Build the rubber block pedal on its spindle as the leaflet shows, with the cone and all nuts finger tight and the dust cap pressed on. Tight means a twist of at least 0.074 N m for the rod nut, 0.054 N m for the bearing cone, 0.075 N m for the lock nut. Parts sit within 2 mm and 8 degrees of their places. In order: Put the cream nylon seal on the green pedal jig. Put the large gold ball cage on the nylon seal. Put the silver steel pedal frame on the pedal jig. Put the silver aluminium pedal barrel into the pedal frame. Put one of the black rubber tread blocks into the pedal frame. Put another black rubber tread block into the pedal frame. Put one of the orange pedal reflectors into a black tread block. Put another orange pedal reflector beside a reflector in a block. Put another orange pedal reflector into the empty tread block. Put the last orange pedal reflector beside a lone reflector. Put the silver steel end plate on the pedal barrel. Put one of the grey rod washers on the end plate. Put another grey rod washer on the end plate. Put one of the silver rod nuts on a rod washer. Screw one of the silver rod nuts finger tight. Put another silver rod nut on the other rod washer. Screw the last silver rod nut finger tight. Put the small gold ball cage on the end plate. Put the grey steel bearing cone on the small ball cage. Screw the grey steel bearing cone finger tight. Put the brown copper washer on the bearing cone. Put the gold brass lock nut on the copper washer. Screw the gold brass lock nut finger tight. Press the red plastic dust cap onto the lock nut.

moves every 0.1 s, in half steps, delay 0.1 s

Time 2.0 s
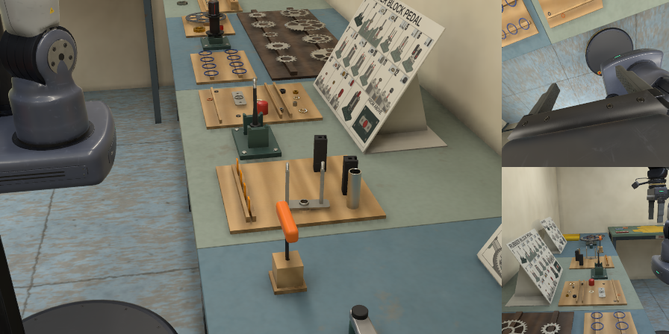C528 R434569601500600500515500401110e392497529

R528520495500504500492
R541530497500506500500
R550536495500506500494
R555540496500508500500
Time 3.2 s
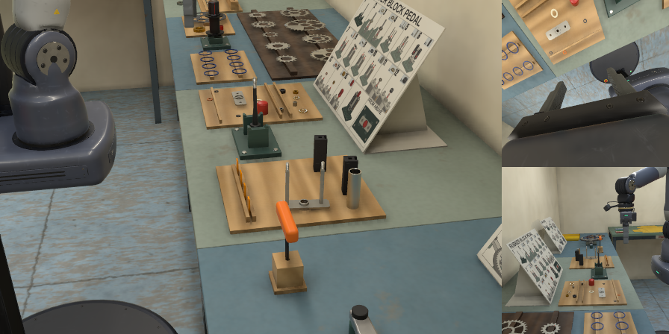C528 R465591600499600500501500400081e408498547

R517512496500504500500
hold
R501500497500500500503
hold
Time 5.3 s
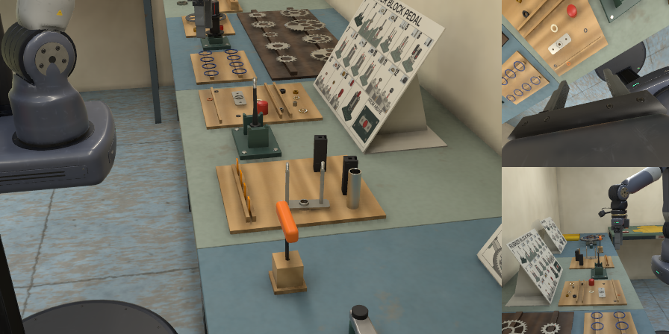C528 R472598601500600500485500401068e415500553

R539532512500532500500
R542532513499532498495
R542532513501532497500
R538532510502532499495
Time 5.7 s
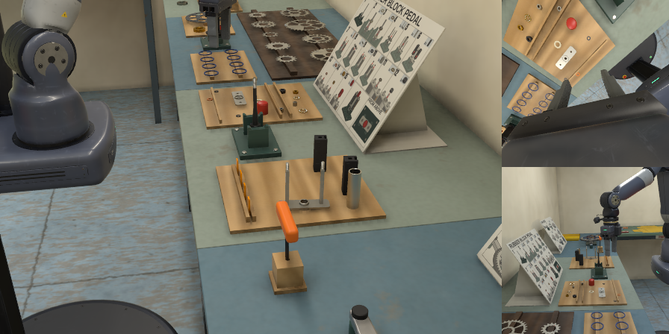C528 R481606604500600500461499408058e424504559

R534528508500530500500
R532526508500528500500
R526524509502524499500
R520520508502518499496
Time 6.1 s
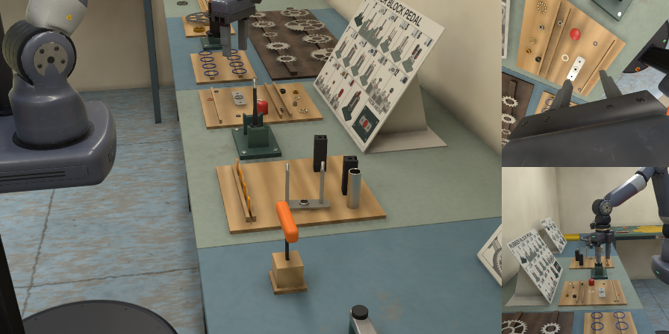C528 R488612606499600500443499418053e432508564

R513514505500514500500
R509506503500510500500
R504502499
hold
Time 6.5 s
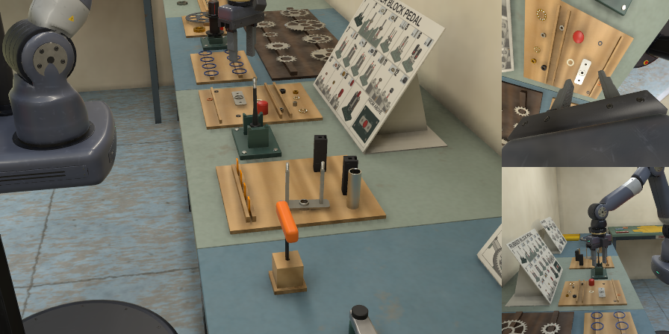C528 R493616608499600500432499427049e436511566

hold
hold
R503504501500506500503
R505510504500512500496
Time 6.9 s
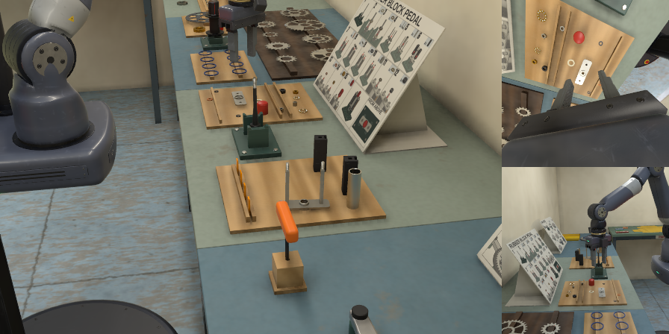C528 R493616608500600500432500427049e436511566

R508512504500518500500
R509514506502522499492
R513518508502526499500
R514518510500528500496
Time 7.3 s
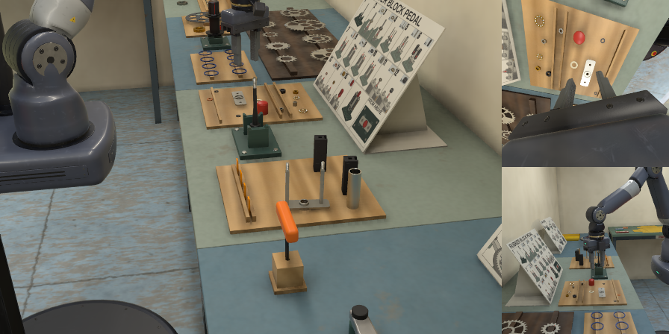C528 R495619610500600500422500438042e438513568

R516518509500530500500
R516518509500530500497
R514520510500530500500
R512524511499530498500
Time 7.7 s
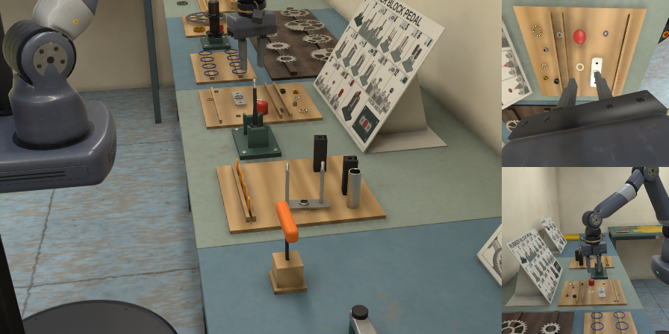C528 R498623612500600500411500455035e442517571

R511526509499528498500
R508528509502524499497
R506530506502520499500
R503530501500516500500
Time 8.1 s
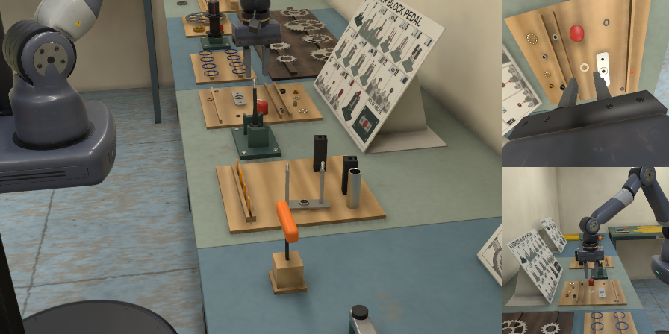C528 R501630615500600500403500477032e446521574

R502526499500510500500
R498520497502506499500
hold
R498500497
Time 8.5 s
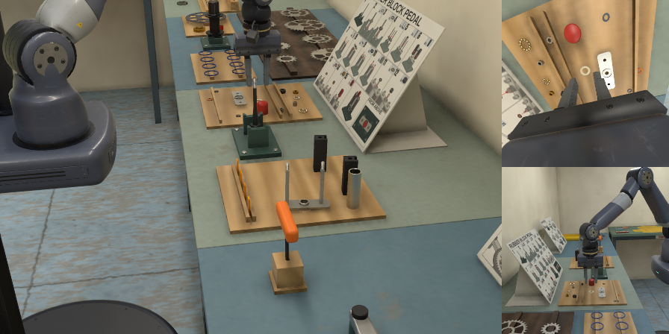C528 R501636615500600500401500484032e448524576

R499498498500500500500
hold
R499500498
R498506497
R498512497
R499518498
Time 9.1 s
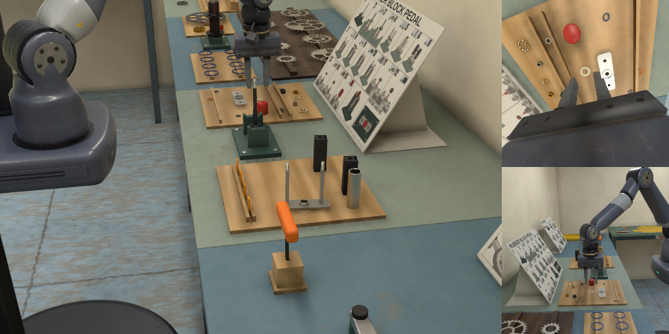C528 R501637615500600500401500484032e449524576

R499522498500500500503
R499524498
R501524497500500500497
R501522497
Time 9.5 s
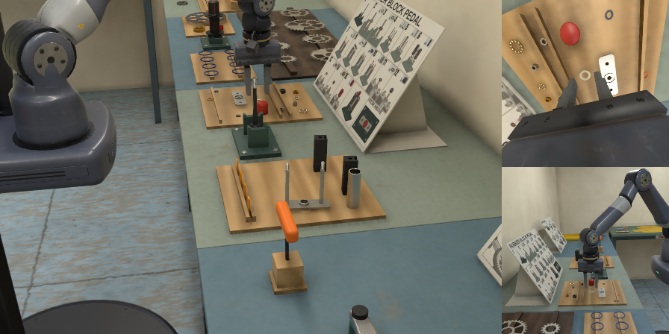C528 R501642615500600500401500484035e451526577

R501518497
R499512498
R499508498
hold
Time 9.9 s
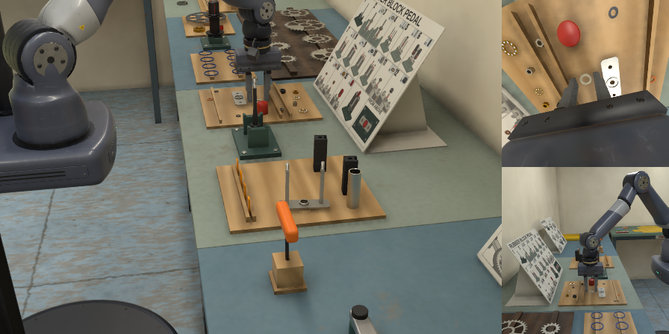C528 R502646615500600500401500484031e452529578

hold
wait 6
R499500498
hold
R499500498
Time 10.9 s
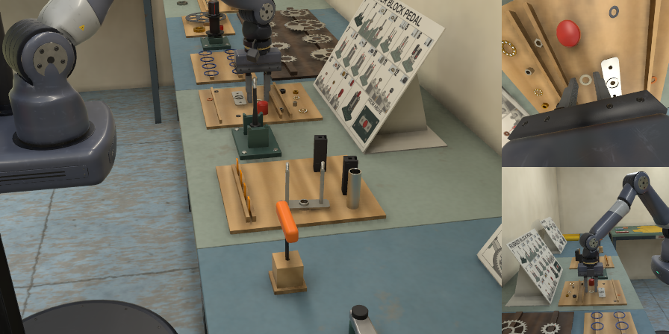C528 R502647615500600500401500484031e453529579

R499500498
R499502498
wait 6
R498500497
R498498497500500500497
hold
R499498498500500500497
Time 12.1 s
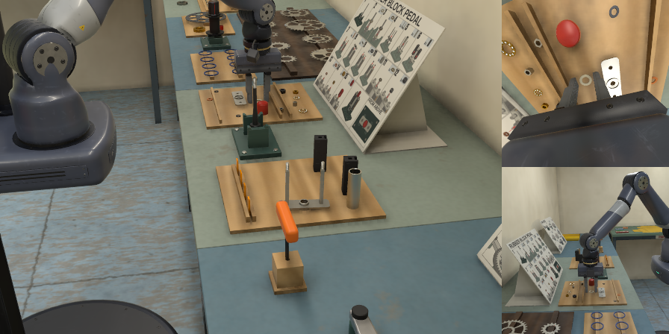C528 R502647615500600500401500484031e453529579

hold
R499498498500500500497
hold
R499498498500500500497
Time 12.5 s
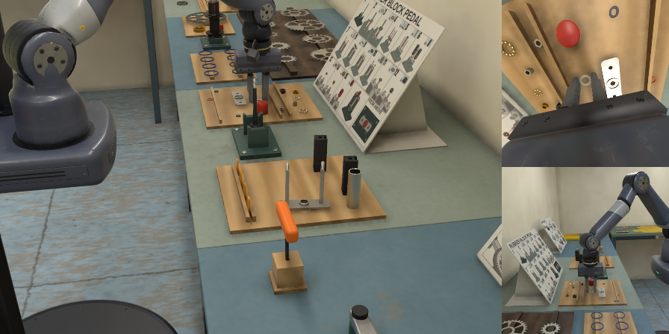C528 R502647615500600500401500484022e453529579

hold
hold
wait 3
R499482496
R498466494
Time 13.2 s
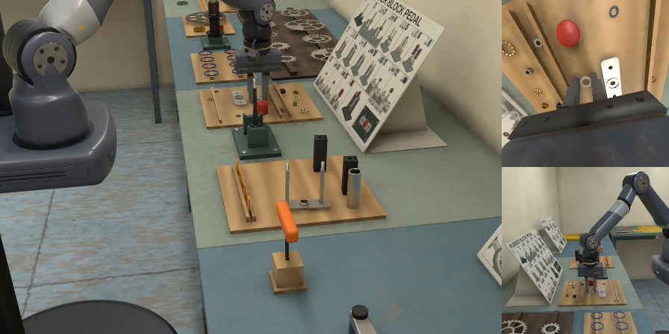C528 R502647615500600500401500484022e453529579

R498452487
R500442478
R497436463
R496436452
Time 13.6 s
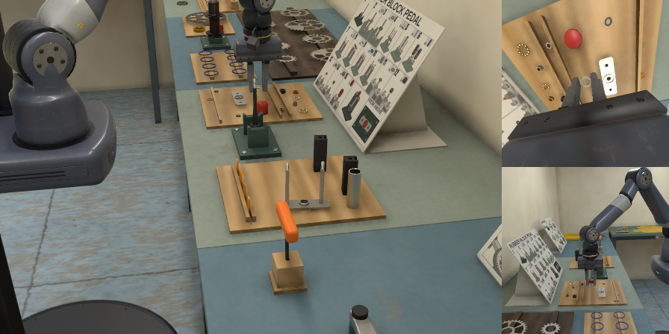C528 R502637613500600500401500484022e449524575

R496440445
R496444440
R494444441500500500500
R495442443
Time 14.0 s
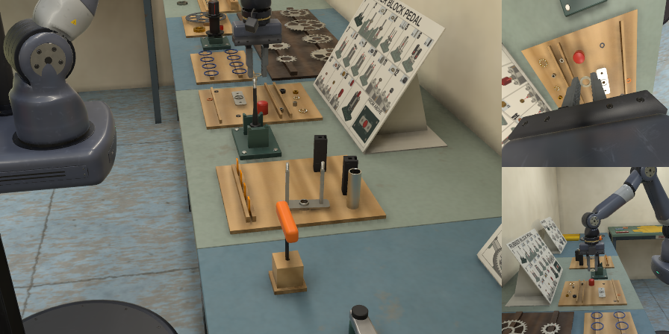C528 R501624601500600500401500484022e443515566

R496444440
R496446437
R497448435
R496454430
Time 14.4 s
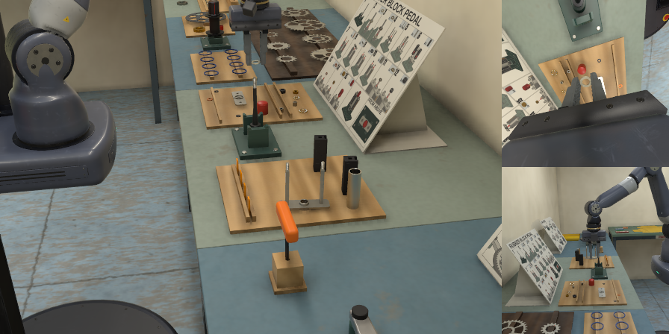C528 R500613590500600500401500484022e436508556

R497468427
R496482426
R497492425
R498496429
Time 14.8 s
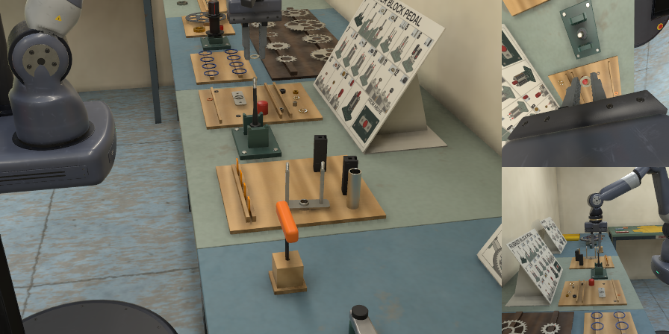C528 R500604573500600500401500484022e430504549

R498500439
R498500451
R499498467
R502498477
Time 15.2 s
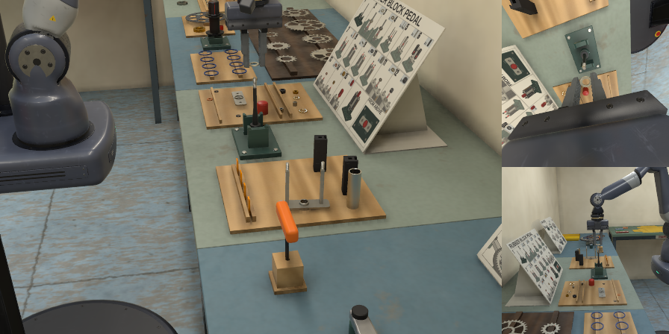C528 R500604559500600500401500484022e429502544

R501498487
hold
hold
hold
hold
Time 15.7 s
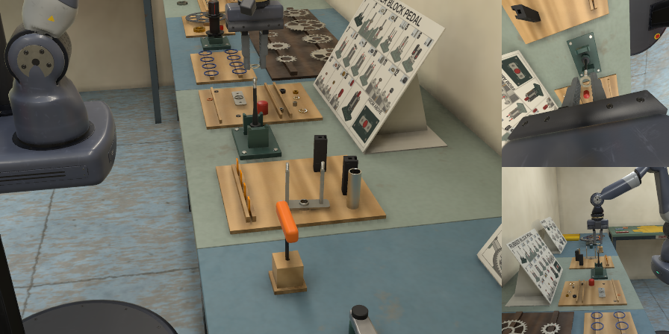C528 R500604556500600500401500484022e428502543

R499508498
R499518498
R497526499
R497532499
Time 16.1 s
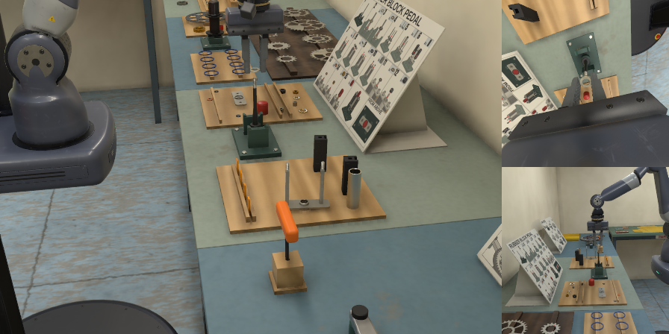C528 R500607556500600500401500484022e429503543

R499536498
R501540497
R499542498
R499542498
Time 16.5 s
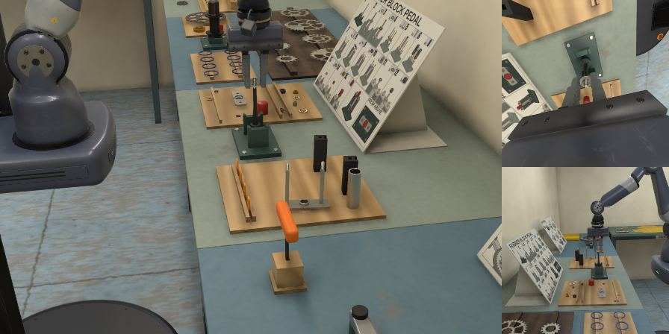C528 R500614556500600500401500484022e434505544

R499540498
R499536498
R499530498
R499524498
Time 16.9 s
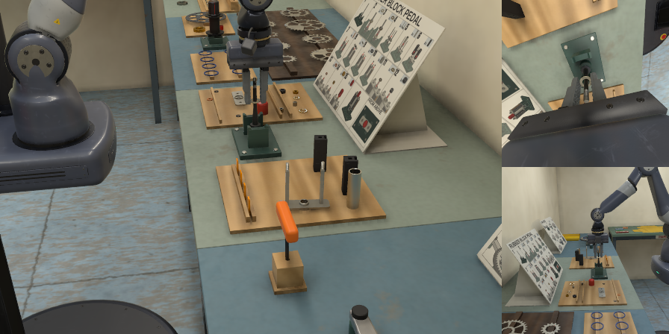C528 R500624556500600500401500484022e439507545

R498516497
R499510498
R499504498
hold
